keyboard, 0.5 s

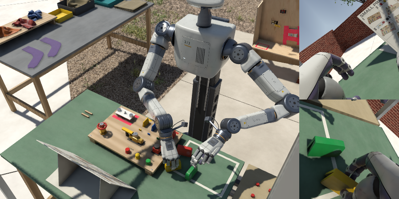R 83 1128 820, 0 100 0, 24 1 -97, 21, tips 15 31 123, 24 67 125, 6 67 124, -10 40 65, -21 39 59. L 187 1005 727, -37 87 -33, 65 50 58, 41, tips 15 -19 124, 24 -75 126, 7 -74 125, -10 -40 66, -22 -39 60. Base. Camera 2013, -2 65 76, 100 3 0

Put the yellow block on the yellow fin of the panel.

R> d1 f1 z9 index 0 0 -1 middle 0 1 1
